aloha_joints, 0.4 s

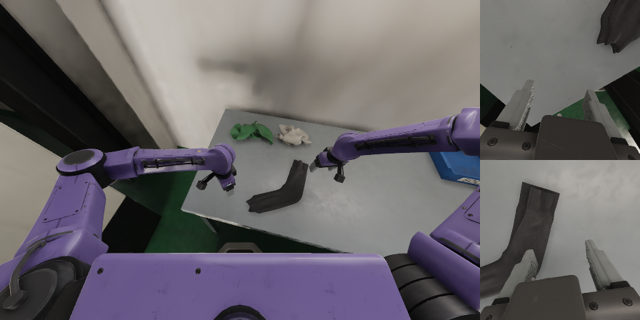R joints 137 39 3 112 -66 -32 45, 472 -357 929, 17 -3 -98, 7 -100 4, 70. L joints 75 34 85 115 -77 -100 53, 388 60 927, 0 0 -100, -87 -49 0, 70. Torso joints 840. Base. Head 0 57. Camera 119 0 1542, 54 0 -84, 0 -100 0
[1.302, 0.594, 1.480, 2.004, -1.338, -1.745, 0.918, 0.75, 2.390, 0.675, 0.056, 1.954, -1.145, -0.559, 0.780, 0.75, 0.840, 0.000, 0.000, 0.000, 0.000, 1.000]

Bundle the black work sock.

[1.301, 0.597, 1.480, 2.006, -1.339, -1.744, 0.915, 0.75, 2.360, 0.630, 0.100, 2.007, -1.167, -0.566, 0.742, 0.82, 0.840, 0.000, 0.000, 0.000, 0.001, 1.000]
